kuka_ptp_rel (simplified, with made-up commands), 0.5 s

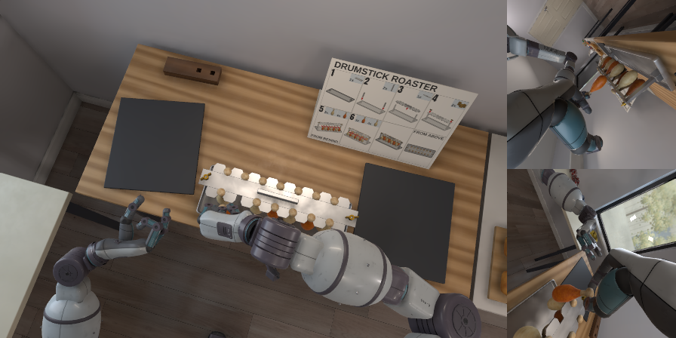R joints 87 30 -66 125 67 -63 -30, 557 137 268, 52 20 -83, -31 95 3, 9, tips 21 36 153, 24 74 155, 9 55 79. L joints -3 20 29 130 116 -54 -165, 513 318 230, 96 -16 25, 16 99 1, 36, tips 22 -19 153, 21 -97 155, 8 -55 93. Torso joints 507. Base. Camera 418 12 1216, 27 8 -96, 28 -96 0

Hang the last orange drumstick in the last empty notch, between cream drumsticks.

R: PTP_REL {A1 -5.97, A2 3.31, A3 -3.25, A4 0.11, A5 -7.31, A6 5.04, A7 -4.49}
R: GRIP(0.0)
R: SET_thumb({thumb_x 1.2, thumb_y 0.2, thumb_z -0.9})
R: SET_middle({middle_x 0.0, middle_y 0.9, middle_z 0.0})
L: PTP_REL {A1 0.02, A2 0.00, A3 0.01, A4 -0.10, A5 0.04, A6 -0.05, A7 -0.04}
L: GRIP(36.0)
